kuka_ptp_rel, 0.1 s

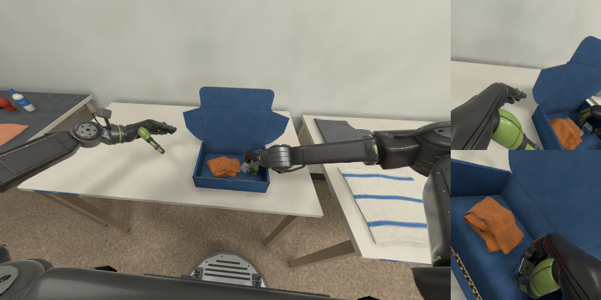R joints 93 34 -118 112 -138 49 -102, 471 -66 828, 0 0 -100, 91 42 0, 26, tips 15 27 125, 21 68 126, 4 68 125, -12 62 122, -28 64 109. L joints 52 78 -61 103 127 -31 12, 486 259 963, -2 -81 -58, -100 3 -2, 96, tips 15 12 123, 21 -103 125, 4 -106 125, -13 -107 122, -28 -104 103. Torso joints 387. Base. Head 5 48. Camera 101 9 1354, 66 6 -75, 9 -100 0

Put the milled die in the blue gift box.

R: PTP_REL {A1 -0.03, A2 -0.01, A3 -0.01, A4 -0.06, A5 -0.01, A6 -0.04, A7 -0.01}
R: GRIP(11.4)
L: PTP_REL {A1 -0.08, A2 0.08, A3 0.05, A4 0.00, A5 0.15, A6 -0.03, A7 -0.14}
